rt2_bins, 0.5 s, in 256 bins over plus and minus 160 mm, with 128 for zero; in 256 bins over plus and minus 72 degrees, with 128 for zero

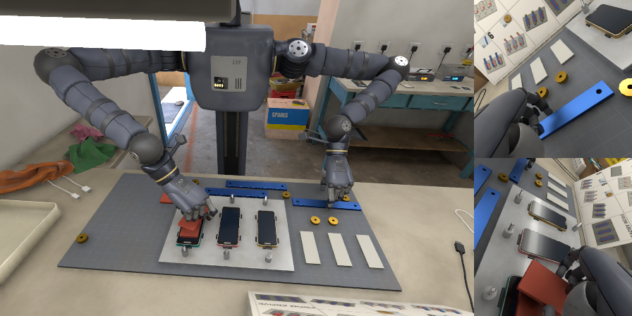R 517 -59 50, 0 -1 -100, 37 93 -1, 26, tips 16 19 107, 16 75 107, 7 45 62, -10 43 56, -22 41 51. L 398 326 21, 0 0 -100, -100 1 0, 46, tips 12 -5 123, 15 -89 123, 6 -44 75, -10 -41 66, -21 -39 60. Base. Camera 899 58 533, -80 -2 -60, -4 100 2

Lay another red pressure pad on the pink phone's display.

0 134 192 117 129 128 160 226 128 128 128 128 128 128 128 128 128 128 128 128 128 128 128 128 128 128 128 128 128 133 128 128 128 128 128 128 128 128 128 128 128 128 128 128 128 128 128 128
